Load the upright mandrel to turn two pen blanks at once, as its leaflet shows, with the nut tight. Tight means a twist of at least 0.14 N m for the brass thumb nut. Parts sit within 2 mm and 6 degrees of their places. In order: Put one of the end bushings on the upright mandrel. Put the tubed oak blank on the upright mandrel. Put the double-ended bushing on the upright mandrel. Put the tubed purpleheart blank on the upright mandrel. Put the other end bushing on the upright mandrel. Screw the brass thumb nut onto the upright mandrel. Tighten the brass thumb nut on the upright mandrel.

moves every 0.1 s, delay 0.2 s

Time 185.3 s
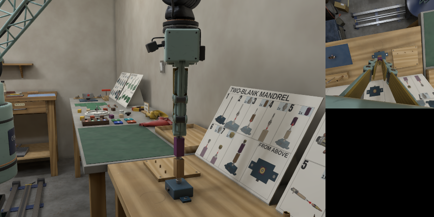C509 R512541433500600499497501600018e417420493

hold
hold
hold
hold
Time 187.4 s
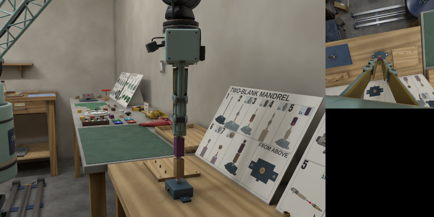C509 R512542433500600499497501600030e417420493

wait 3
R500500500500493500500
R500500500500480500500
R500500500500469500500
R500500500500464500500
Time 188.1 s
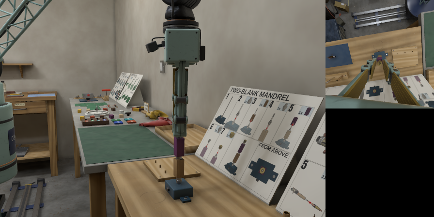C509 R512542433500600499490501599030e417420493

R500500500500464500500
R500500500500464501500
R500500500500464501500
R501500500500464500500
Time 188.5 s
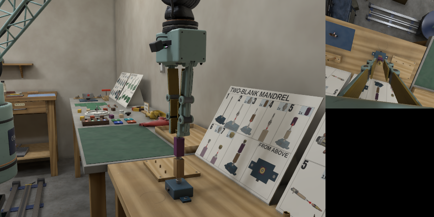C509 R512541433500600499442501581030e417420494

R500500500500465500500
R500500500500465500500
R500501500500464501500
R499500500500464501500
